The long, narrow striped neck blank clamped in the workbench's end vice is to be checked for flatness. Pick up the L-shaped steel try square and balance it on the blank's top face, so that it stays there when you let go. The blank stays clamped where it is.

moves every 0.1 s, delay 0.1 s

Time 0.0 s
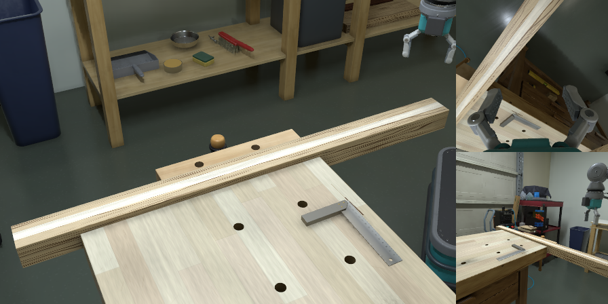C538 R599633501500600500594500466070e621584514

hold
R498500497501497500500
R495500492503491499500
R491500487505486499500
R488499485507484499500
R488499484507482499500
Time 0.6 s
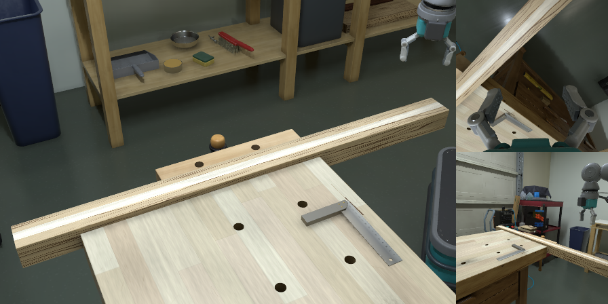C538 R597633497501600505598500480070e618584509

R488499484507482499500
R489498484507482500500
R488498484507482500500
R488498484507482501500
R487497484507482501500
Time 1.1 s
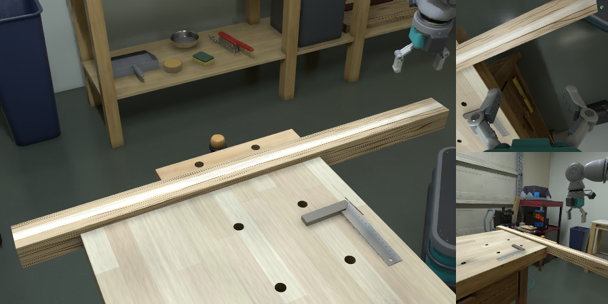C538 R590632488497598518599500514070e612584495

R488497484507482502500
R488497483507482503500
R488496483507481503500
R488496484506482503500
R487496484506482504500
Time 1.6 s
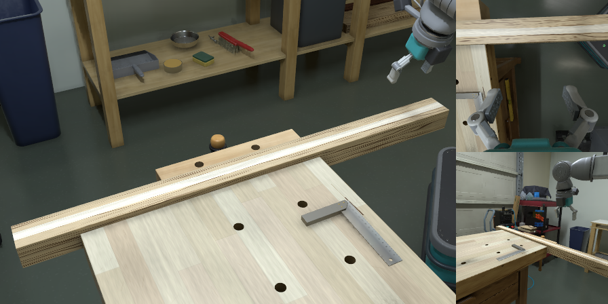C538 R584630479485595528588500547070e610584482

R487495484506482504500
R488495483505481504500
R488495483505482505500
R487494483505482506500
R487494483504482506500
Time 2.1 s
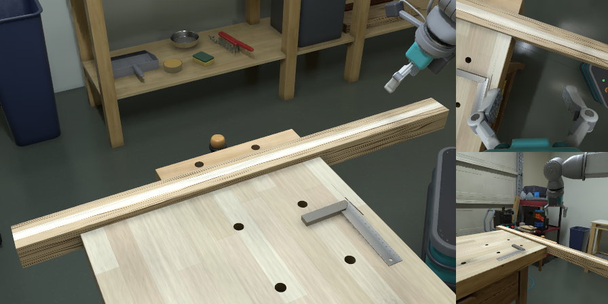C538 R577628470468590530567500574070e611584473

R488494483504482506500
R488494483504481506500
R488494483503482506500
R487493483502482507500
R487493483502482507500
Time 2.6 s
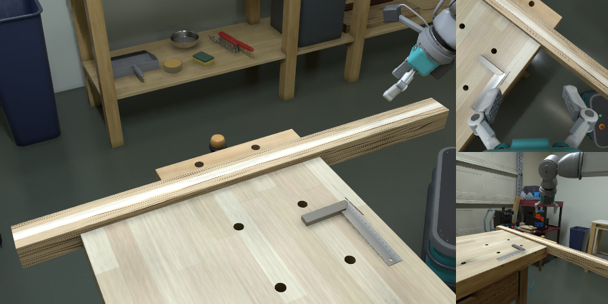C538 R570625461449583521538500592070e613584467

R488493483502482507500
R488492483501481507500
R488492483501481507500
R488492483500482507500
R488491482499482507500
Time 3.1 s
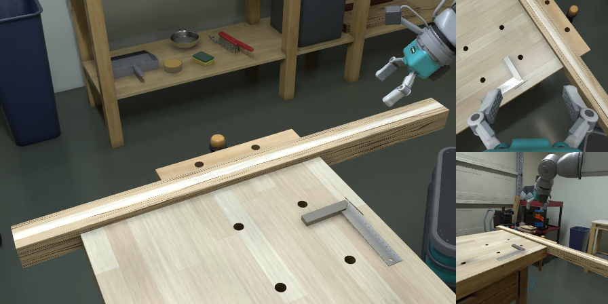C538 R563621451435576503504499600070e613584467

R488491482499482508500
R488491483499482507500
R488491483499482507500
R489491484498483507500
R491492486498485505500
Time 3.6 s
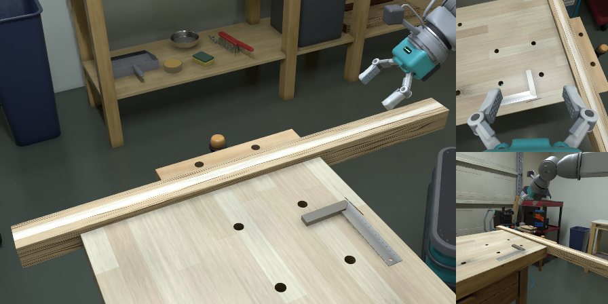C538 R557616442428566479471499596070e611584468

R493494489498488504500
R496496493498493503500
R498497498499497501500
hold
R500500501500500500500
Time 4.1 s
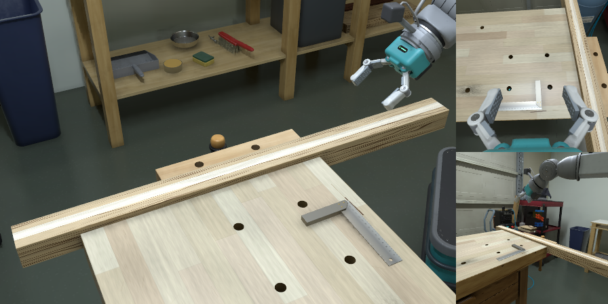C538 R554614438429562466457500590070e607584470

hold
R500501500
R500505500e500505500
R500510500e500510500
R500515500e500516500
R500520500e500519500
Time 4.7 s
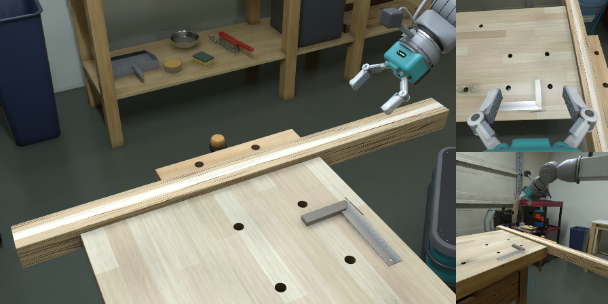C538 R554617438429562466457500590070e607586470

R500525500e499522499
R500529500e498522499
R500527500e498522499
R500526500e499522500
R500525500e500522500
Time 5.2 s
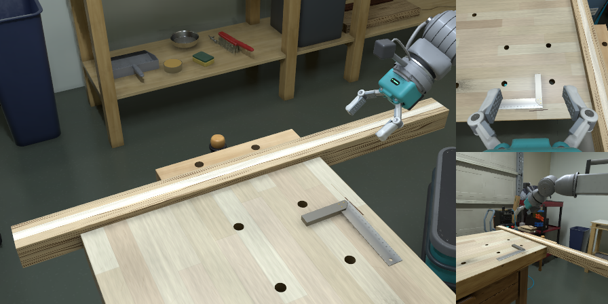C538 R554630438430563467457500590070e607598470

R500526500e499522500
R500526500e500522500
R500526500e500522500
R500525500e500522500
R500525500e500522500
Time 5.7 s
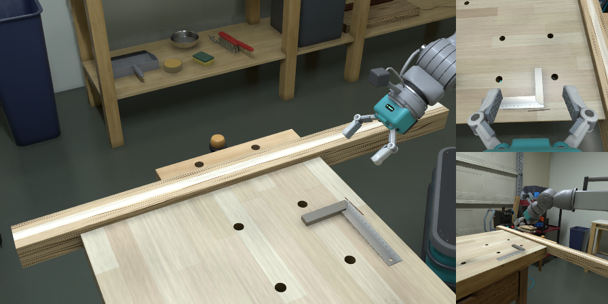C538 R554644438430563467457500590070e607613470

R500526500e500522500
R500525500e500522500
R500526501e500522500
R501525501e500522500
R500526500e500522500
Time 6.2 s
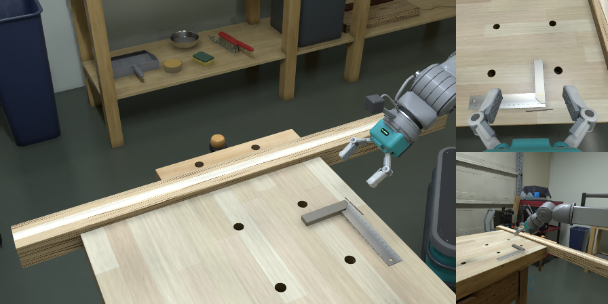C538 R554655438430563467457500590070e607623470

R500526500e499522499
R500526500e499522500
R500523500e501522500
R500519500e502522501
R500514500e502516501
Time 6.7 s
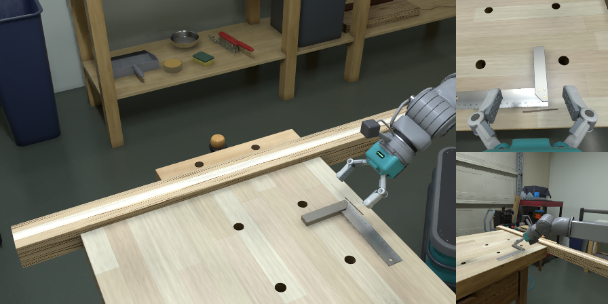C538 R554667438429562467457500590070e607635470

Re501508500
R500501500
hold
hold
hold
R494501501500500500466
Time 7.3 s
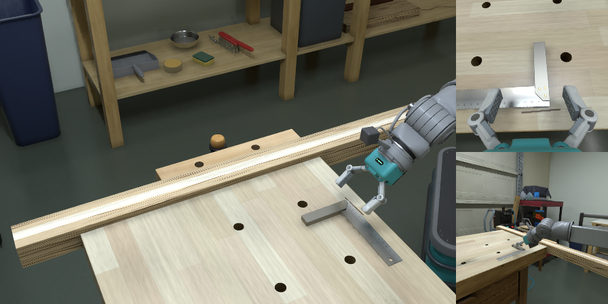C538 R554670438429562466457500590070e607639470

R488502501501500499500
R484505500502500496500
R485507499502500494500
R488509499503500494500
R493509499503500494500
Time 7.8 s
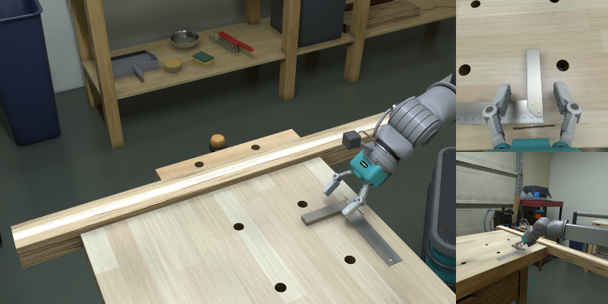C538 R547672438433567468457500590047e600639469

R497507500503500494500
R498505500502500496500
R499503500501500498500
hold
hold
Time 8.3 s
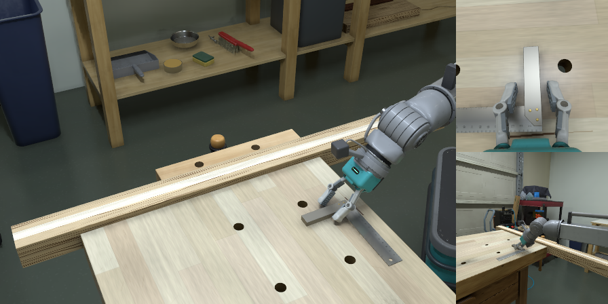C538 R546675437438573471457500590036e595640467

R500499500500500500464
hold
hold
hold
hold
hold
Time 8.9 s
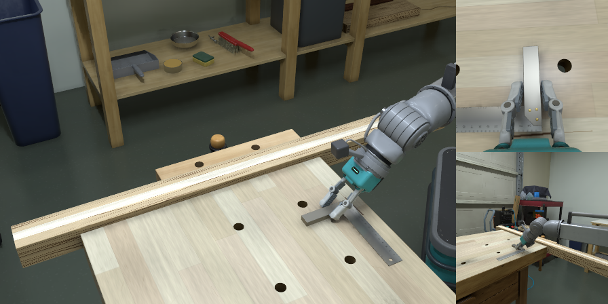C538 R546675437438573471457500590020e595640467

hold
hold
hold
hold
R500497500e499497500
R500490500e499490500
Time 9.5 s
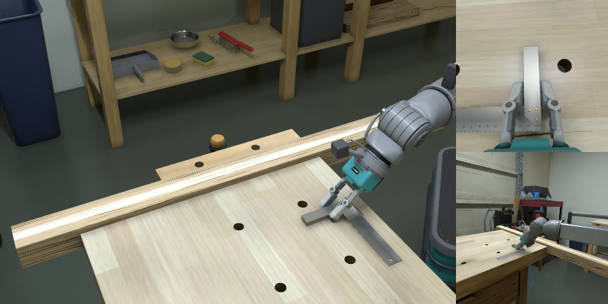C538 R546675437438573471457500590020e595640467

R500482500e499483500
R500479500e500480500
R500482500e500482500
R500489500e500490500
hold
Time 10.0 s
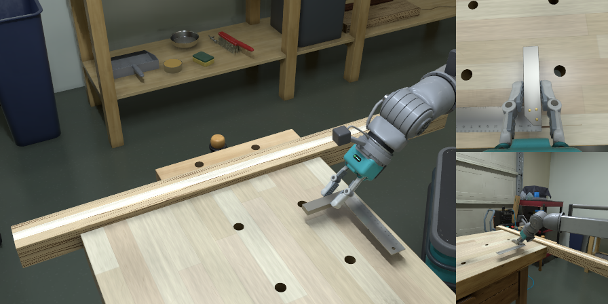C538 R546667437438573471457500590020e595632467

hold
R497501506500505500500
R495500511499511500500
R492500515499516500500
R491500517500518500500
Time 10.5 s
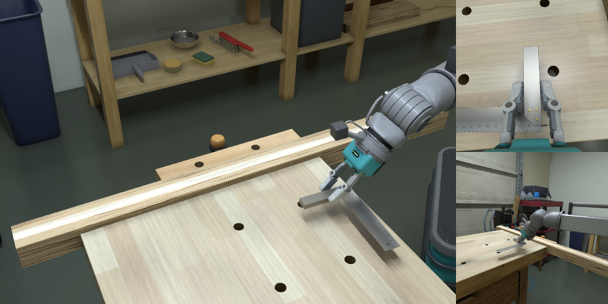C538 R544666440436573475464500593020e595631467

R491500518500519500500
R491499518500519500500
R491499518500519500500
R491500518501519500500
R491500517501518500500
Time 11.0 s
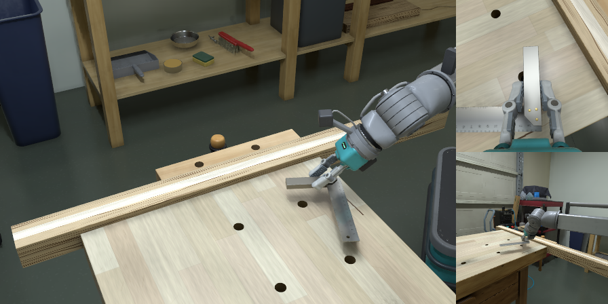C538 R539667449431573498498501600020e592631465

R491499518500519500500
R491500518500519500500
R492500517500519500500
R492500517500519500500
R492499518500519500500
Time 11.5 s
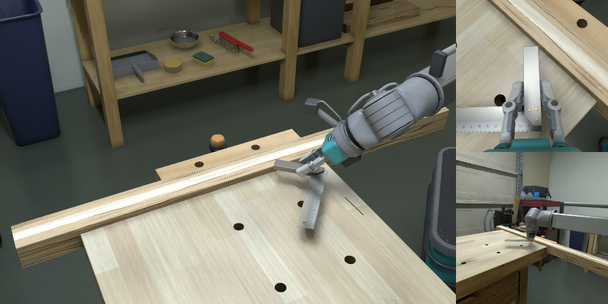C538 R535667459435573522533500594020e586631463

R492499518500518500500
R491499517500518500500
R491500517500519500500
R491500518500519500500
R492499518500518500500
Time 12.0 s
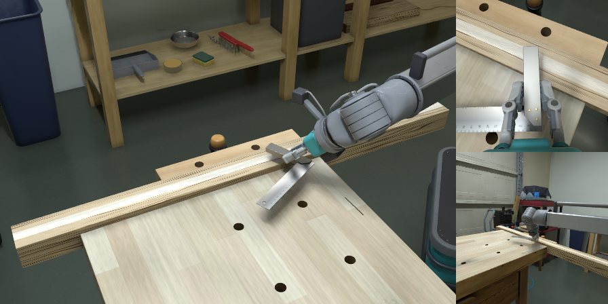C538 R530667468447573543564500577020e576631462

R492499517500518500500
R492500516500518500500
R493500515500517500500
R494499513500514500500
R496499509501510500500
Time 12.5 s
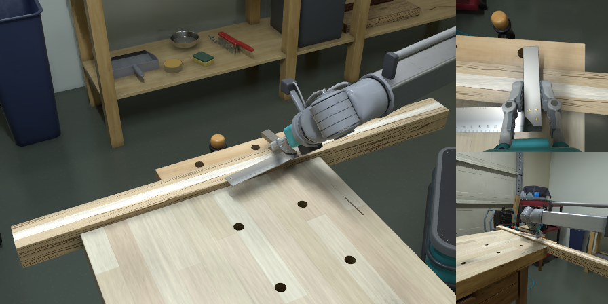C538 R525667477464573558586500552020e563631463

R498500505500506500500
R499500502500502500500
hold
hold
hold
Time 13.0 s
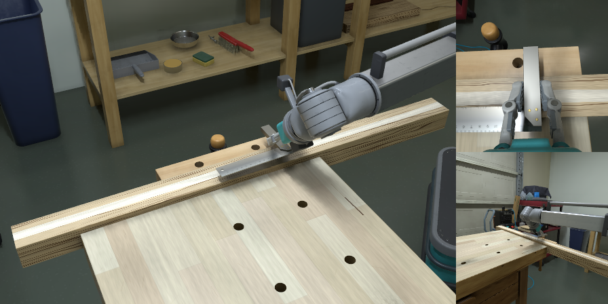C538 R524667480470573562590500543020e559631463

R501505500e501505500
R500511500e501512500
R500515500e500516499
R500512500e500513500
hold
hold
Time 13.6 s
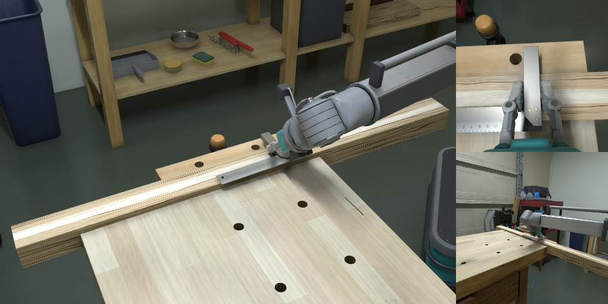C538 R524672480470573562590500543020e560636463

hold
hold
R500501500500500500530
hold
hold
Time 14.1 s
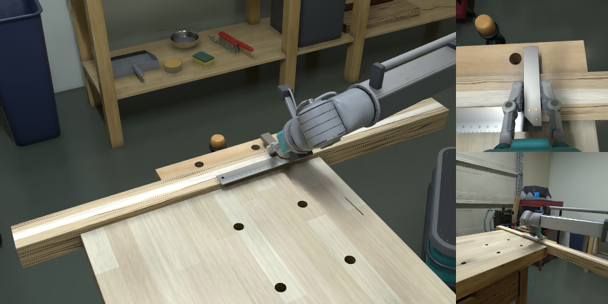C538 R524672480470572562590500543021e560637463

hold
hold
hold
hold
hold
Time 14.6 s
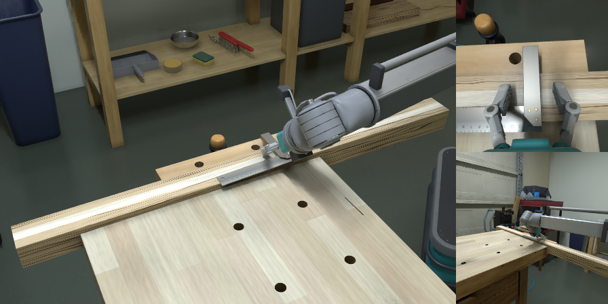C538 R524672480470572562590500543050e560637463

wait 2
R500498500
R500494500e500494500
R500486500e500486500
R500479500e500480500
R500473500e501477498
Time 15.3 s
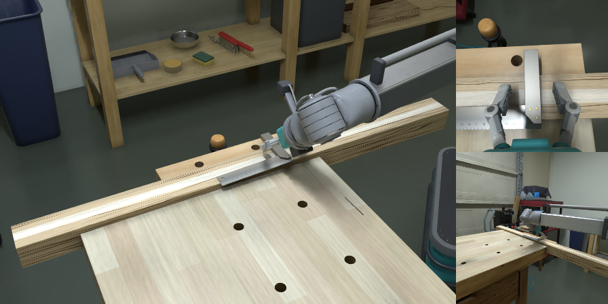C538 R524668480470572562590500543050e560634463

R500471500e501477498
R500473500e501478499
R500473500e501478499
R500474500498500499500e500478500
R500477500e500478501
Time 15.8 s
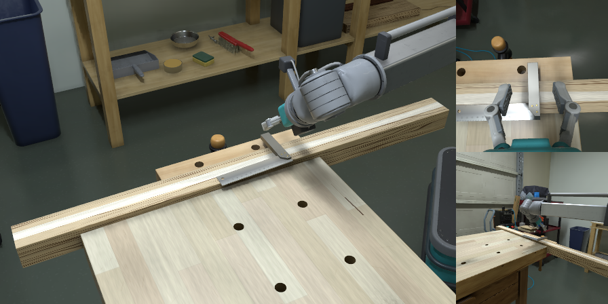C538 R524655480470571563590500543050e560621463

R500483501e499481503
hold
hold
hold
hold
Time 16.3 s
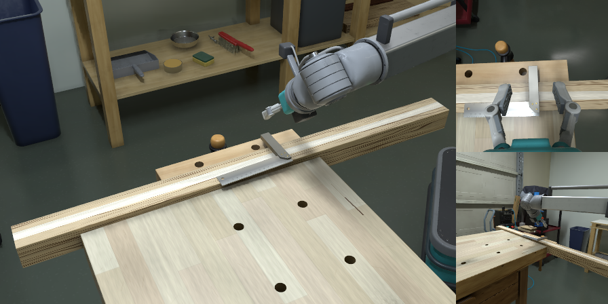C538 R524650480470573562590500543050e560614463

hold
hold
hold
hold
hold
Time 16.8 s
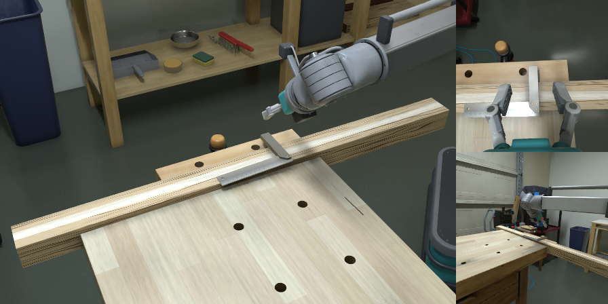C538 R524650480470573562590500543050e559614463

hold
hold
hold
hold
hold
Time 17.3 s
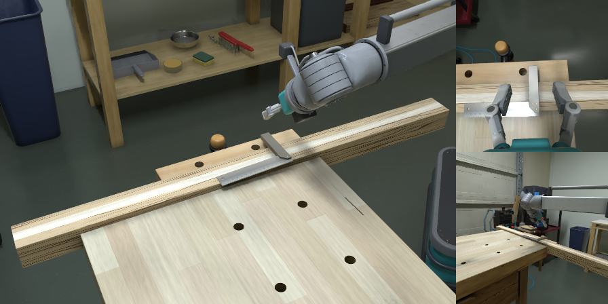C538 R524650480470573562590500543050e560614463

done
